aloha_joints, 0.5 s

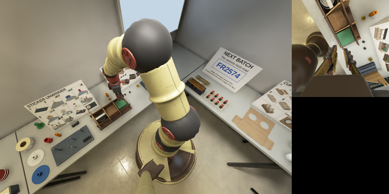R joints -3 2 28 110 0 40 -63, 487 28 254, 0 0 -100, 92 -40 0, 22. Torso joints 257. Camera 28 149 973, 40 -33 -86, -63 -77 0
[-0.057, 0.040, 0.489, 1.915, 0.004, 0.697, -1.103, 0.17, 0.257]

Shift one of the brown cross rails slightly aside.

[0.031, 0.105, 0.561, 1.920, 0.000, 0.557, -1.550, 0.17, 0.257]
